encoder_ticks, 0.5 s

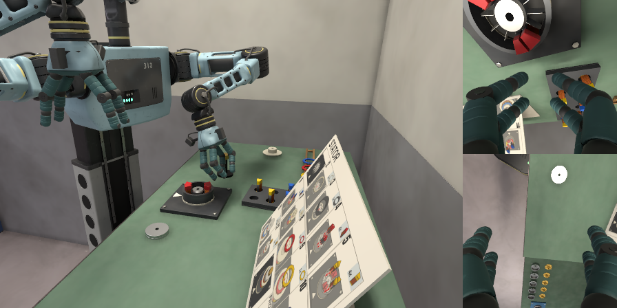R joints 108 78 -74 123 113 -115 23, 341 -304 321, 0 0 -100, 88 47 0, 112, tips 19 -66 131, 19 66 131, -19 66 131, -19 -66 131. L joints 97 26 -108 126 63 -80 17, 399 43 101, 40 2 -92, -5 100 0, 27, tips 18 22 131, 19 -22 131, -19 -22 131, -19 22 131. Torso joints 729. Base. Camera 867 -594 451, -53 77 -35, 82 57 0
3282,2930,1201,3447,3335,737,2312,112,19,-66,131,19,66,131,-19,66,131,-19,-66,131,3147,2348,818,3478,2759,1139,2242,27,18,22,131,19,-22,131,-19,-22,131,-19,22,131,729,0,0,2048

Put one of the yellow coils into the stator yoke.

3285,2927,1204,3444,3339,733,2313,112,19,-66,131,19,66,131,-19,66,131,-19,-66,131,3093,2242,879,3211,2923,930,2724,27,18,22,131,19,-22,131,-19,-21,131,-19,22,131,727,0,0,2048
